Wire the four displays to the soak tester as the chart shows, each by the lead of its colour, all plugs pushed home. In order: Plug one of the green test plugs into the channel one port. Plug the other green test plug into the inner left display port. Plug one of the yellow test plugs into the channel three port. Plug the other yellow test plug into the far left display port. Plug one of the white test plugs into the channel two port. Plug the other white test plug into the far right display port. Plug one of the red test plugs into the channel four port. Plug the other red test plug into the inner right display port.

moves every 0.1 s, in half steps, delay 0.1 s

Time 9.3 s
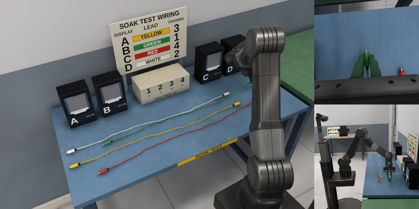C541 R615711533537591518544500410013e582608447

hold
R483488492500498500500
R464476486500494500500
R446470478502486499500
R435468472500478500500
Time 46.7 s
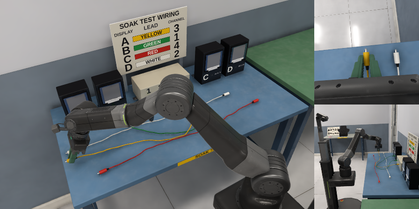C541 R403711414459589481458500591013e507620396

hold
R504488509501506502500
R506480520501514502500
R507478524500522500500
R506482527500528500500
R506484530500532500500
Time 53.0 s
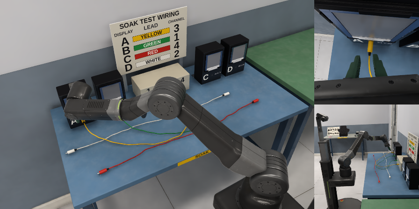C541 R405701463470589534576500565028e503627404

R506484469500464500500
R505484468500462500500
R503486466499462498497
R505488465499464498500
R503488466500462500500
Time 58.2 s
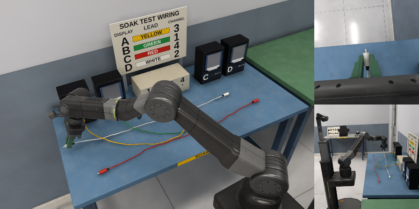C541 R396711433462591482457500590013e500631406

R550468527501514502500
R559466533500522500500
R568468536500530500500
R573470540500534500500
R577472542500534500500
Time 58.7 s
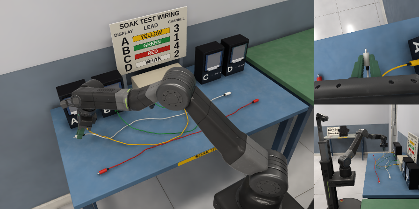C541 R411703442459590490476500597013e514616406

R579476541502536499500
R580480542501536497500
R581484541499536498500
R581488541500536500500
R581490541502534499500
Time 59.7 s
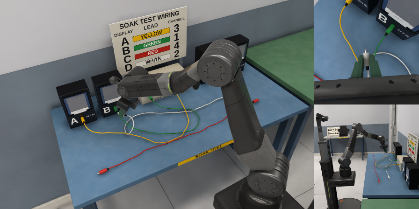C541 R455698466462591518543500590013e541598405

R583506543502534499500
R583508543502534499500
R581510544500536500500
R579514545499536498500
R578516546501536497500
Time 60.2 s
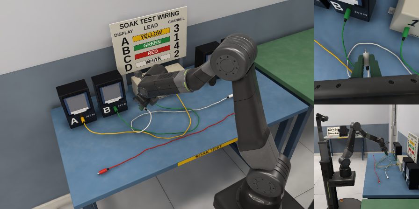C541 R477700479470591529571501570013e549596407

R576520547502536499500
R572524552500534500500
R566530564500528500500
R555532574502520499500
R532528572502510499500
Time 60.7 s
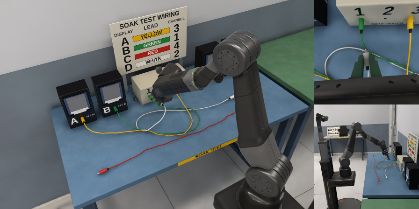C541 R496707495481591537589500546013e549598415

R511520565
R496512551
R490506536
R495502518
R499498506501502502500
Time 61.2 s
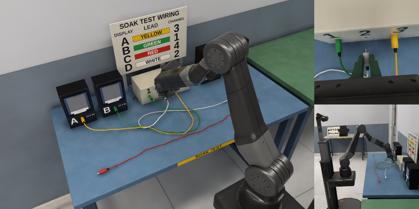C541 R498712509482591538590500543013e545603424

hold
R501498497
hold
hold
hold
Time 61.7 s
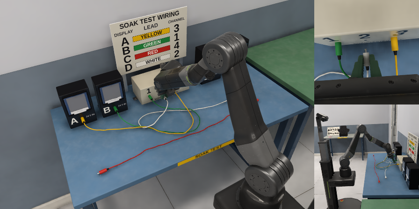C541 R497712509482591538590500543013e545603424

hold
hold
R498498508
R496498519500498500500
R496500519
R496498515
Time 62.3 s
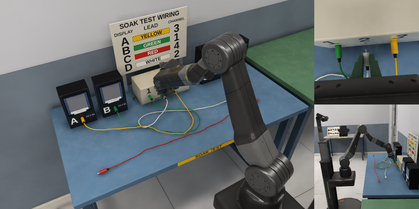C541 R497712512482591538590500543013e544604426

R495496513
R495498513
R495498513
R494498516
R494498519
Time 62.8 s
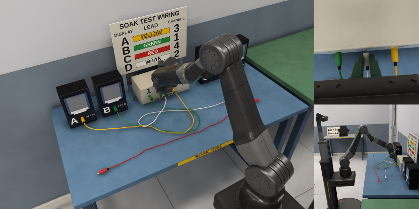C541 R495712515482591537590500543013e543606428

R492498520
hold
hold
R499500506
R503500498
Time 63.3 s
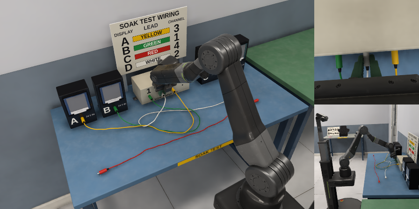C541 R495712516482592536590500543013e543607429

R504500495
hold
hold
R503498498500500500515
hold
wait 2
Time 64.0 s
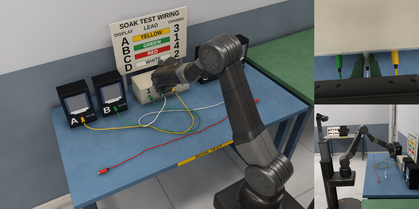C541 R495712516481591538590500544013e543606428

hold
hold
R505490494
R510474486
R521458478500504500500
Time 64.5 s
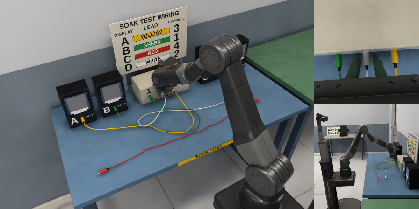C541 R496711515481591538590500544028e545604426

R539452471500510500500
R550458471500520500500
R558468475499528498500
R561478480499534498505
R564482483500536500500
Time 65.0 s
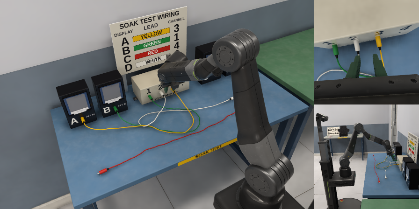C541 R508700508489591540596500527028e554597417

R566486486500534500500
R568490490500534500500
R568494493500536500500
R568494497500536500500
R568496500500534500500
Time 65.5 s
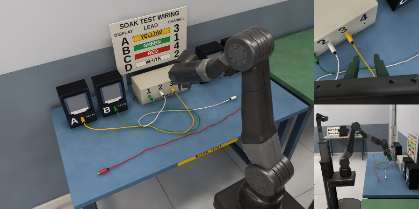C541 R526697506502591542600501493033e560594413

R569498501499534498500
R568498504499534498503
R568500507500536500500
R568502507500536500500
R567504505500534500500
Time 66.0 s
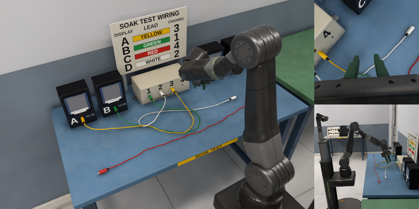C541 R545697507516591538592501460033e564594414

R565506506502534499495
R566508508501536497500
R566512508499536498500
R563514508500534500504
R562516506500534500500
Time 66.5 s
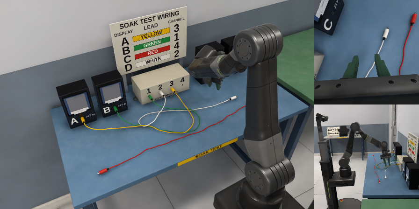C541 R563700510528591530573500432030e567595420

R562518506500534500500
R561522504500532500500
R558524504502530499500
R551524504502522499500
R543522502500510500500
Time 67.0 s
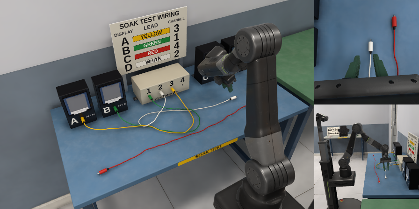C541 R580706512536591521550500413030e569598428

R529516500500504500500
hold
hold
hold
R501498497
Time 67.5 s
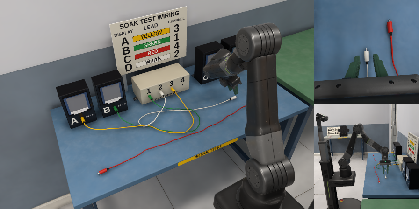C541 R585709512536591520547500412030e570599430

hold
R499498496
R498498497
hold
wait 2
R502512499
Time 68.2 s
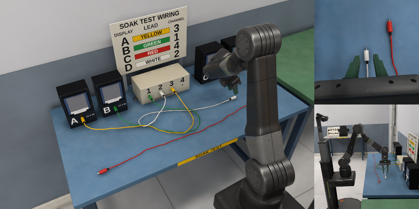C541 R584709512536591520547500412030e570599429

R506526501500502500500
R507540503
R505546504500502500500
R503538501
R502524499
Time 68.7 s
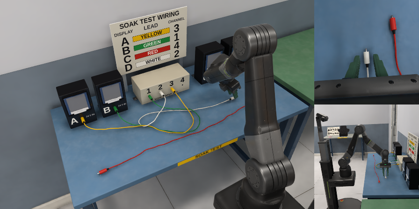C541 R585719513537591519546500411030e569603436

R501512497
R501506497
hold
hold
R499498498500502500470
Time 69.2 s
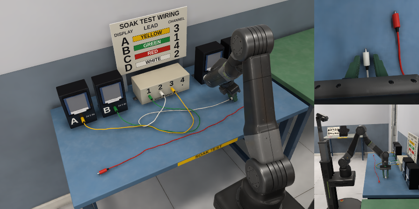C541 R586722513537591519546500411030e568603438

hold
hold
hold
hold
hold
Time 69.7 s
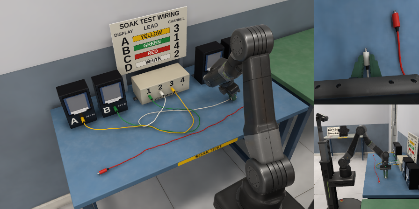C541 R585721513537591518545500411013e568604438

hold
R501486497
R501472497
R501454497
R502448499
R501466497
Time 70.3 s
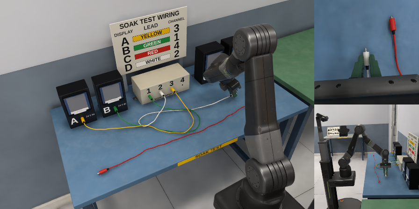C541 R586713513537591518545500411013e570600433

R499488498
hold
hold
R502498499
R503496501502498499500
R509490506502492499500
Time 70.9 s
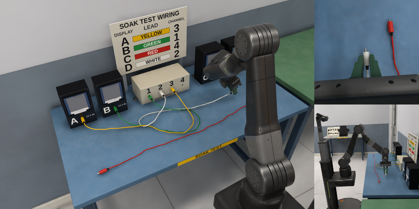C541 R586711513537591519545500411013e570600432

R515482514500486500500
R519480521500480500500
R520484523500474500500
R521484524500468500500
R524484527502464499500
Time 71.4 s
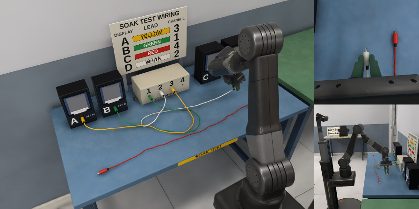C541 R590708519533591525561500421013e574599431

R526486528502462499500
R525490529500462500500
R524492527500464500500
R526494528500464500500
R526498528500462500500
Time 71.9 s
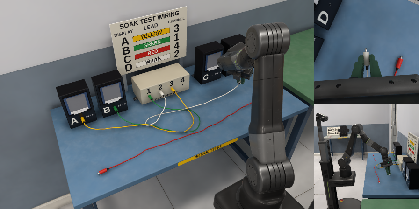C541 R597705527522591535585500447013e579599432

R525498529500462500500
R524500527502462499500
R524502527502462499500
R522504529500462500500
R521504527500462500500
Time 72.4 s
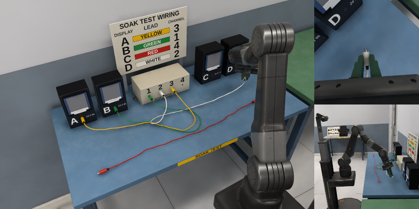C541 R604706536508591541598500481013e584602437

R519506528500464500500
R516508530500464500500
R511510531500462500500
R505510533500462500500
R499508534500462500500
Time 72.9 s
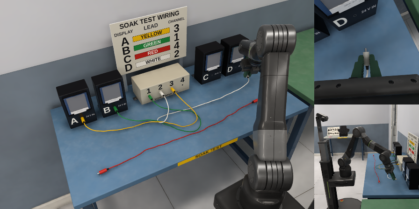C541 R608709545493591541599500517013e590607446

R495508535500464500500
R488508540501470502500
R483508543501478502500
R481506540502488499500
R483504531
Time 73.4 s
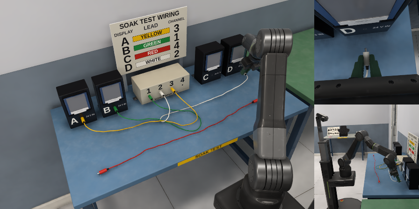C541 R606712556482591537590500543013e592616456

R490500517
hold
hold
hold
hold
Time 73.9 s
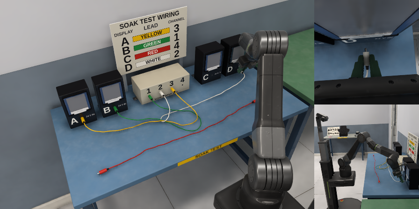C541 R604712560482591538590500544013e591617457

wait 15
R498498508
R497498517
R494498516498500501500
R493498512
R493496512
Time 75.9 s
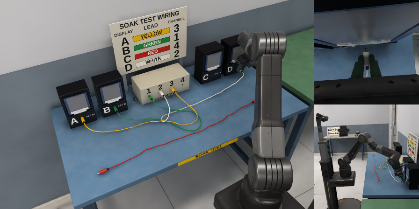C541 R603712564482591537590501543013e591620460

R493496512
R492498513
R491498516
R491498516
R491498518
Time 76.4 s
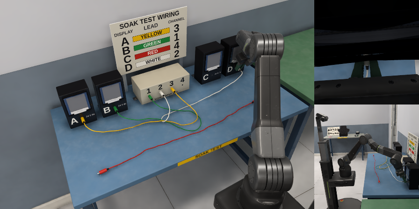C541 R601712566482591536590501544013e590622462

hold
hold
R498498504
R501498497
R501498494
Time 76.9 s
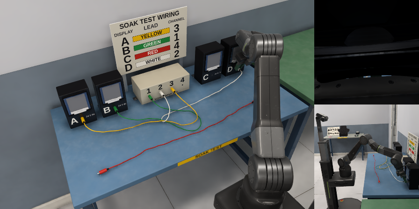C541 R601712567482591537590501543013e590622462

hold
hold
R499498496502500499516
hold
hold
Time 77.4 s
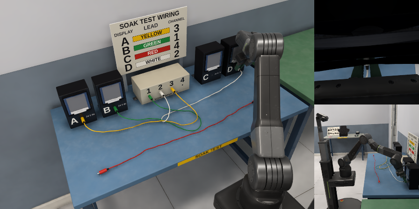C541 R601712566482591538590500543019e590621461

hold
hold
hold
R500488493
R502470482
R498456465
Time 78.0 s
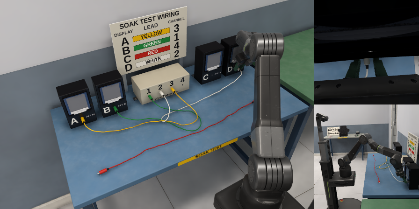C541 R602710565482591538590500543029e590619459

R487452446500498500500
R470458428500494500500
R452466416498488501500
R439476411498480501500
R433484413499476498500
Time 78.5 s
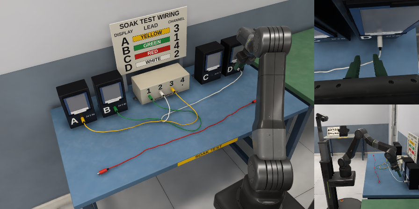C541 R594700548479591536587500549029e586605442

R428488416499476498500
R424490417498474501500
R422492418498474501505
R421494420500474500500
R420496422500474500500
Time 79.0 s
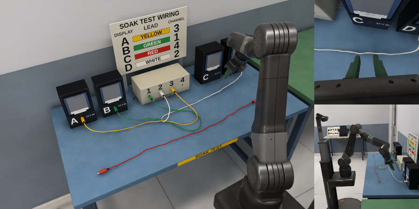C541 R574697525472591530573500569029e580596426

R418496423498476501500
R418496423498476501505
R416498424500474500497
R418498425500474500500
R418496425498474501500
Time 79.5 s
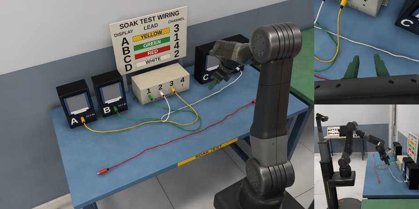C541 R551697504466591523554499584034e576591412

R418496425498474501507
R416498427500474500500
R416500427500476500500
R416500427498476501500
R417500428498474501500
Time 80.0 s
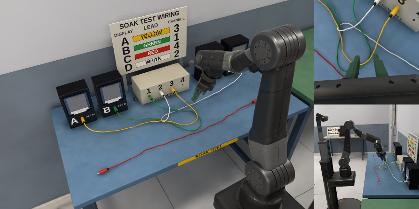C541 R528697483462591514533500595031e573589402

R417500428500474500500
R417500428500474500500
R417500428498474501500
R415502429498476501500
R415502429500476500500
